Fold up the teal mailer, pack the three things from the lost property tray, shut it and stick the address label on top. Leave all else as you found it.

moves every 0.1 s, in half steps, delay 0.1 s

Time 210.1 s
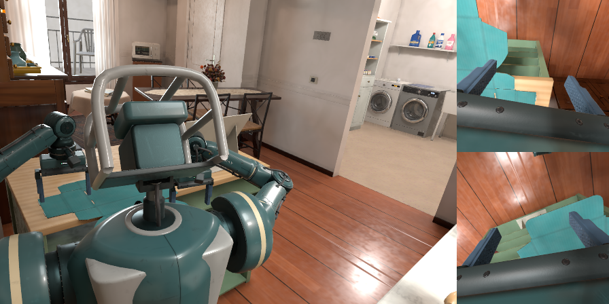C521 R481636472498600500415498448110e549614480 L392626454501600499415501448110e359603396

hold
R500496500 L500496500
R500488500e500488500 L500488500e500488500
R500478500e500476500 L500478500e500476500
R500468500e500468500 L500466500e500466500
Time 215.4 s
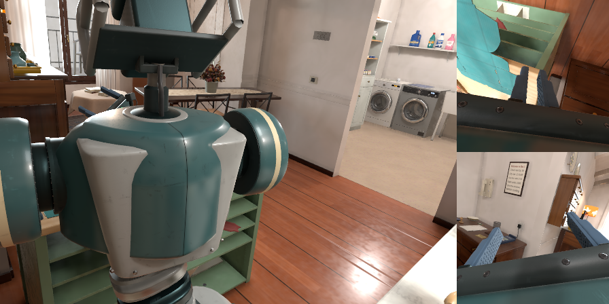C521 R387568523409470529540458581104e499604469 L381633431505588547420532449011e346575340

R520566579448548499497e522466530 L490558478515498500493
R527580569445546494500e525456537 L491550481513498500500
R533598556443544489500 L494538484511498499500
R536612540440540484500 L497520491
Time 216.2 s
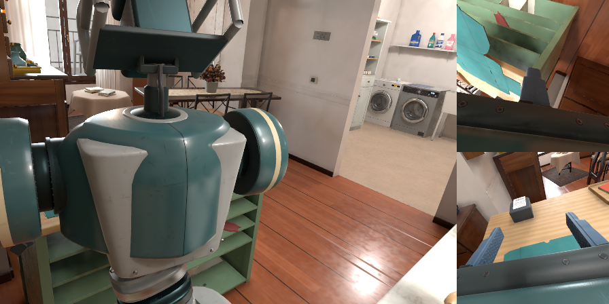C521 R399609542445532577582504557101e502595475 L379646426505582557421538452000e348577330

R542626437435516466494
R544612421436510464500
R546600409434506462500
R550582394435502460500
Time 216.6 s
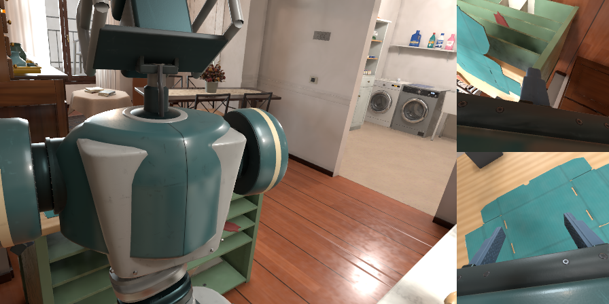C521 R409634528466575557589506545095e501596475 L379646426505582557421538452000e348577330

R555566385437496458500
R557546386442492462500
R556530398450490466500
R547514418459490471500
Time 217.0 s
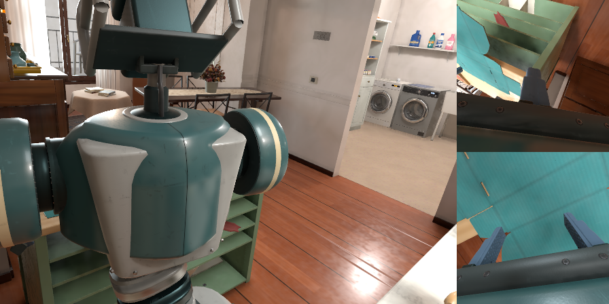C521 R420647505490598519588500547095e499597474 L379646426505582557421538452000e348577330

R534502441469492478500
R520498468483496489500
hold
hold
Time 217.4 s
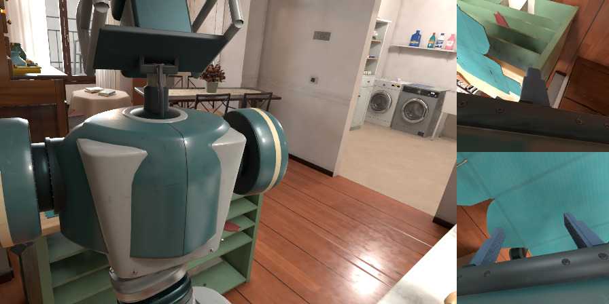C521 R427648494502600500586498551095e499597473 L379646426505582557421538452000e348577330

hold
hold
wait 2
Le504510493
Le510522488
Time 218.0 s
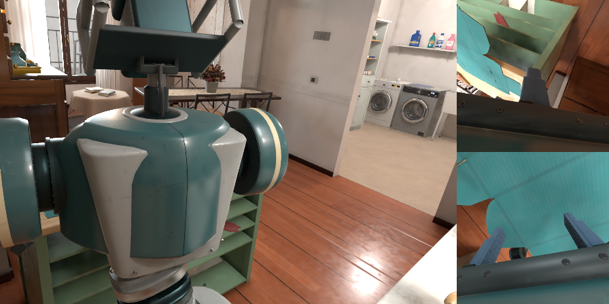C521 R427648494502600500586498551095e499597473 L379646426505582557421538452000e348577330

Le513528485
Le513528485
Le515530486
Le515532484
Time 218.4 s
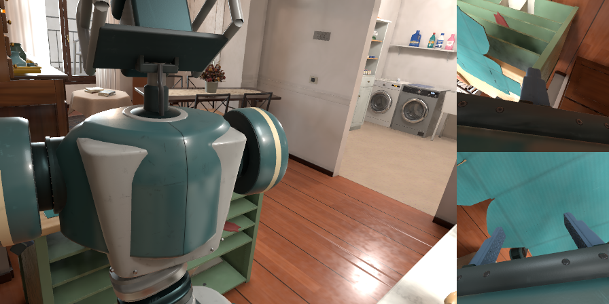C521 R426648494502600500586498551095e499597473 L379646426505582557421538452000e350582328

Le519536485
Le521538485
Le524540484
Le529546486
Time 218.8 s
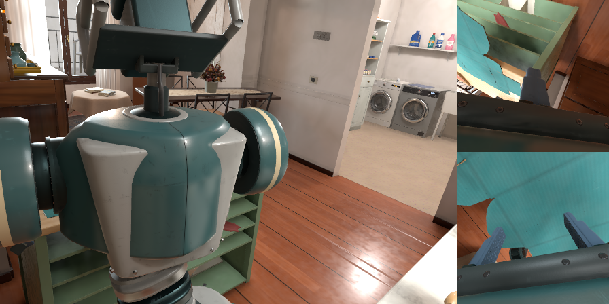C521 R427648494502600500586498551095e499597473 L379646426505582557421538452000e354589324

Le534550485
Le539554487
Le545558488
Le553562491
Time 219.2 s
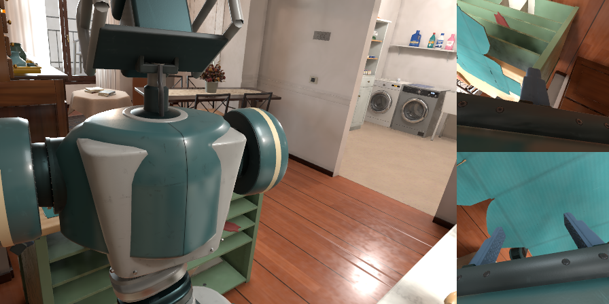C521 R427648494502600500586498551095e499597473 L379646426505582557421538452000e361599321

Le560564495
Le565566501
Le571566507
Le576564512
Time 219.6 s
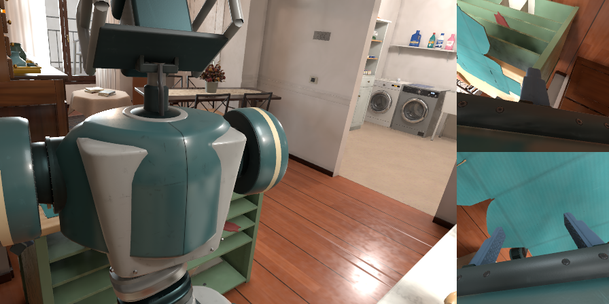C521 R427648494502600500586498551095e499597473 L379646426505582557421538452000e373612320

Le576558519
Le552538514
hold
hold
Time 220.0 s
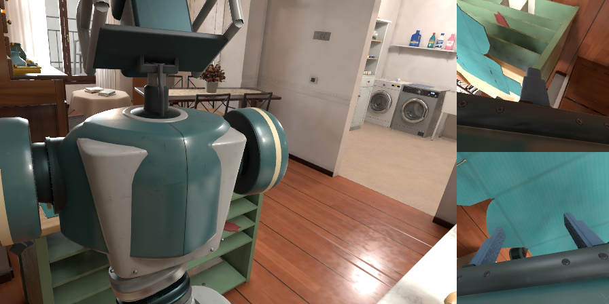C521 R427648494502600500586498551095e499597473 L379646426505582557421538452000e387624323

hold
B503498502
B510493506
B520485511
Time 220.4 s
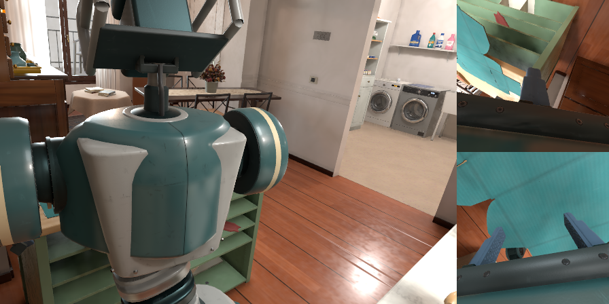C521 R426648495502600500586498552095e498597474 L379646426505582557421538452000e387624323

B530478516
B538473521
B544470524
B547467526
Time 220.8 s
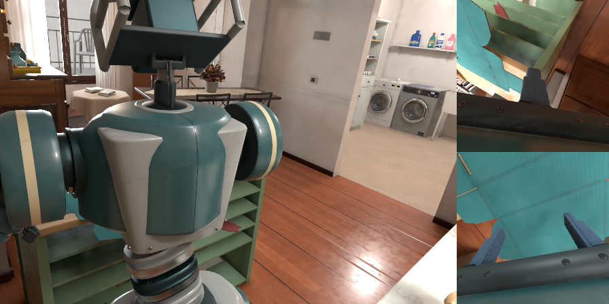C521 R421648508502600500583498556095e495597488 L377646437502582558424538448000e390624333

B548467527
B545468526
B541471523
B534476519
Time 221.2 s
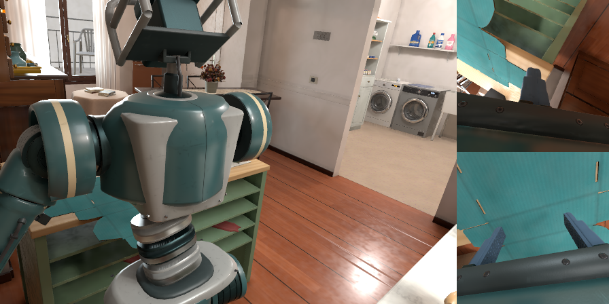C521 R412648528502600500579498562095e487597513 L374646454497582557428538442000e395624351

B526482515
B516488509
hold
hold
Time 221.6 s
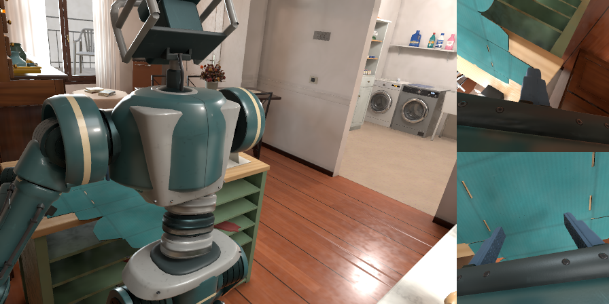C521 R407648537502600500576498565095e481597528 L371646462495582557430538439000e396624361

hold
hold
hold
hold
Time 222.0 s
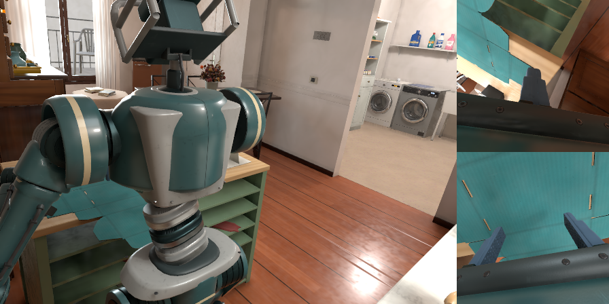C521 R407648537502600500576498565095e481597528 L372646461495582557430538440000e396624361

hold
R499524504
R500548508
R500562506
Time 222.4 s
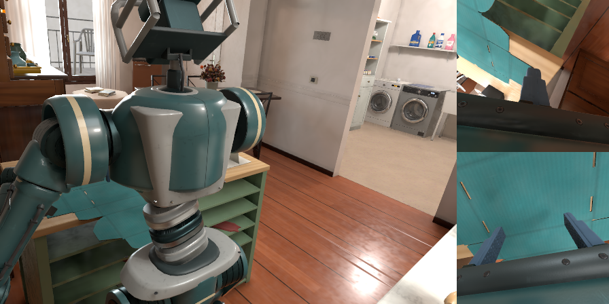C521 R407651537502600500576498565095e481598528 L372646461495582557430538440000e396624362

R497558503
R498550499
R500542500
R500532500
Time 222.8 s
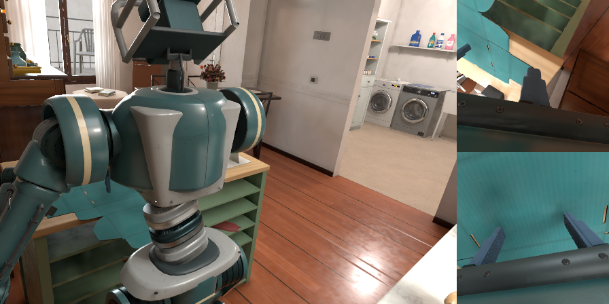C521 R406663538502600500576498565095e480601525 L372646461495582557430538440000e396624362

R501524498
R499514496500512500500
R497510491500524500500
R495510488500534500500
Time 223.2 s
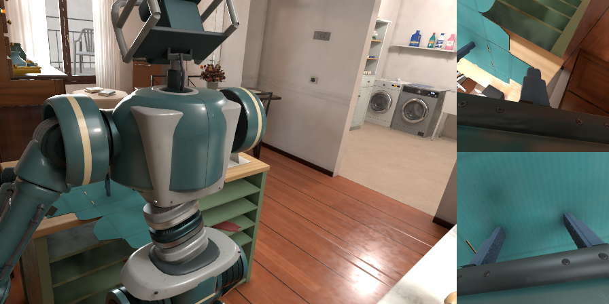C521 R406666538502600501579498561095e480602523 L372646461495582557430538440000e396624362

R494510486500540500500
R494510484498546499500
R493510481498548499500
R493510481498552499500
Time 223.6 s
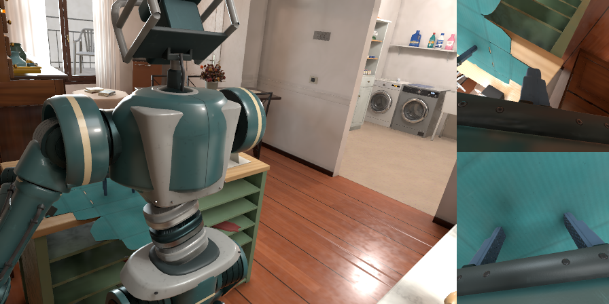C521 R405666535502600500593498537094e479604522 L372646461495582557430538440000e396624362

R491510483500556500500
R492510485500560500500
R492510485500560500500
R490510484498564499500
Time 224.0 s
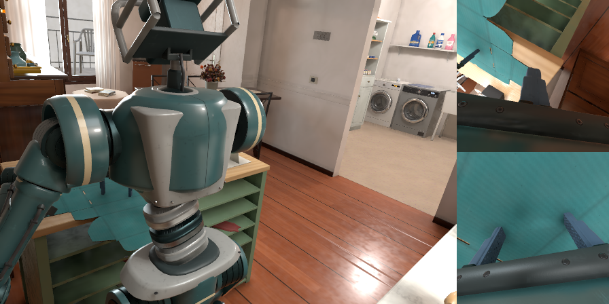C521 R403666532502600499600498499095e477606519 L372646461495582557430538440000e396624362

R488510484498566499500
R488510486500570500500
R490510491500570500500
R490510491500572500500
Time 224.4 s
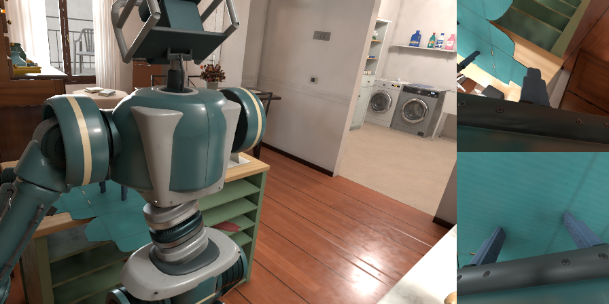C521 R401666529501600498589498455094e474607515 L372646461495582557430538440000e396624362

R491510489500572500500
R492510491500572500500
R492510491499572502500
R494510492500572500500
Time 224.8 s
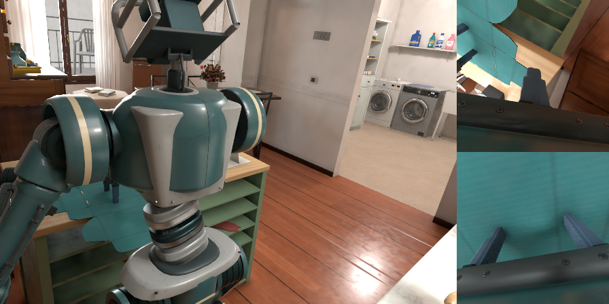C521 R399666527500600498556498417095e472609512 L372646461495582557430538440000e396624362

R495512494500570500500
R500510494500568500500
R500512494500564500500
R501512498500542500500
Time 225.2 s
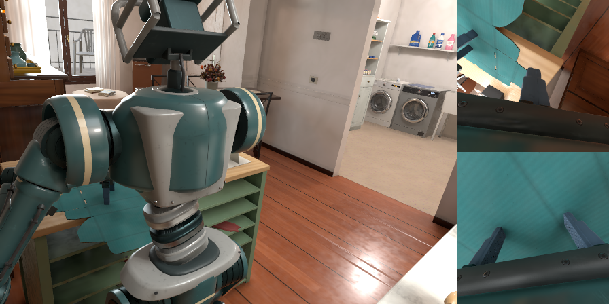C521 R398666526499600498512498401095e471611509 L372646461495582557430538440000e396624362

R502512499500518500500
hold
hold
R502502499
R502494499500504500485
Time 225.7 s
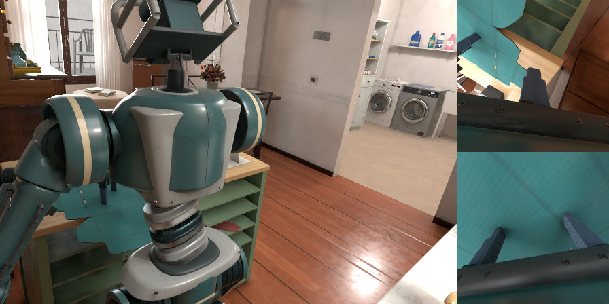C521 R398666525498600498500498400095e471611507 L372646461495582557430538440000e396624362

R502486501
R501480504499504502473
R498486512497520510500
R496494520497538518475
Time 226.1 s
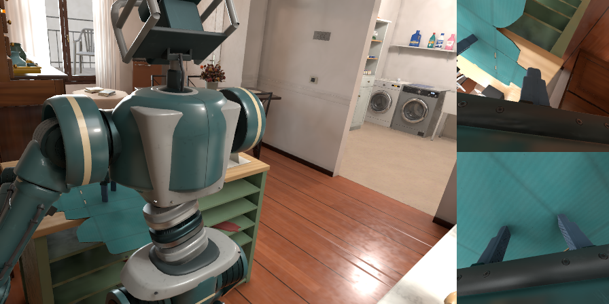C521 R399664525498600498498498400073e471612508 L372646461495582557430538440000e396624362

R497500524496546522500
R495498524495548524477 L499502504499500502500
R494498525494548525500 L491510529491500508500
R494496525496548526477 L482520561483500516500
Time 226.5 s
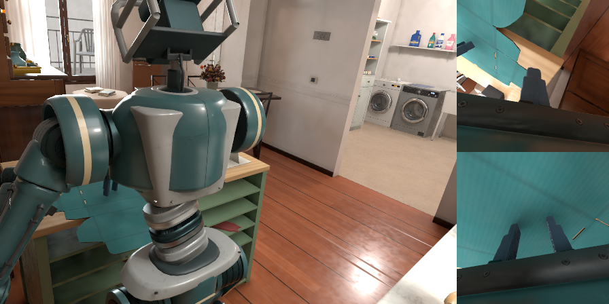C521 R397663530483599498469492405039e477616507 L371646462495582557430538440000e396624362

R494496527497548524500e529522492 L471530591474500526500
R496496526495548524476 L467540603466500530500
R498496527495546524500 L472558594467502526500
R497498524496544522500 L481576571472502517500
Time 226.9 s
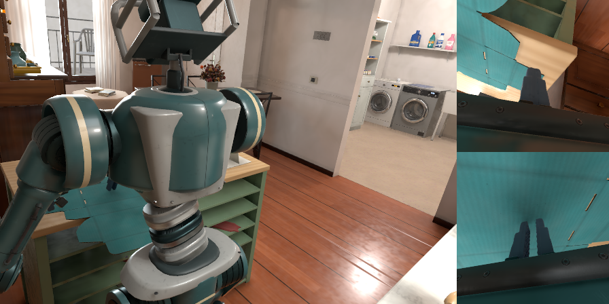C521 R396662535466594504440481422007e483620505 L366652478481589542426515435000e390628385

R497508516498528514500 L490566541483500507500
R499518504 L497540518
R500520500 L498518506
R501516498500500500500 L496510507502500501500
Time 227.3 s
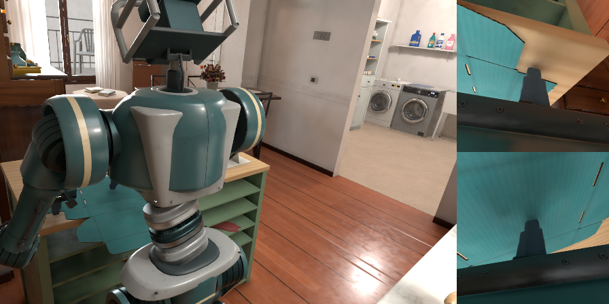C521 R396663539457590510428473436000e486623502 L363664489475592530425500434000e390628400

R501510496 L482504520503500503500
R502506492 L466502530507500504500
R503506489 L457502533507500504500
R504506487 L455502530507500506500
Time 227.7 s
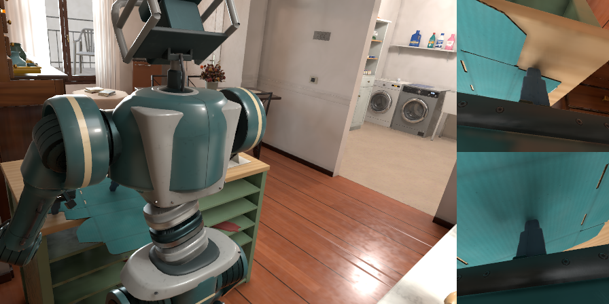C521 R396665538457590510428473436000e486624502 L360664492473591532425501434000e389627402

R507508483 L454506536507500506500
R508508481 L455506539507500506500
L471506527505500504500
hold
